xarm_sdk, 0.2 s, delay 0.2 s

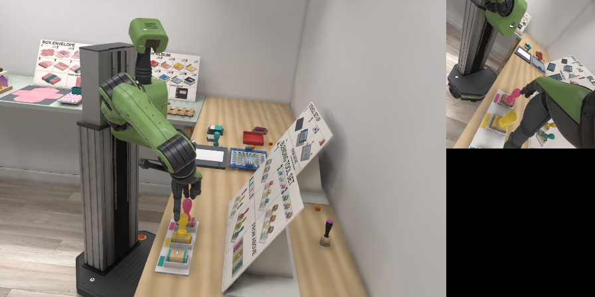R 486 -422 133, 5 1 -100, -22 98 0, 96, tips 15 -12 123, 24 106 124, 6 106 125, -10 41 66. Base. Camera 902 -1198 675, -35 85 -39, 90 42 10
arm.set_servo_cartesian([485.9, -422.2, 132.8, 179.9, 2.8, -167.2])
arm.set_gripper_position(850)
arm.move_thumb(14.7, -12.4, 122.9)
arm.move_index(23.8, 105.7, 124.3)
arm.move_middle(6.3, 106.1, 125.4)
arm.move_ring(-9.7, 40.5, 66.1)
base.move(0.0, 0.0, 0.0)

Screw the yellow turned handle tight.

arm.set_servo_cartesian([485.2, -422.8, 126.2, 179.9, 1.4, -164.3])
arm.set_gripper_position(668)
arm.move_thumb(14.9, 2.9, 124.1)
arm.move_index(23.7, 89.5, 125.4)
arm.move_middle(6.3, 89.6, 124.9)
arm.move_ring(-9.7, 40.8, 65.6)
base.move(0.1, 0.0, 0.0)
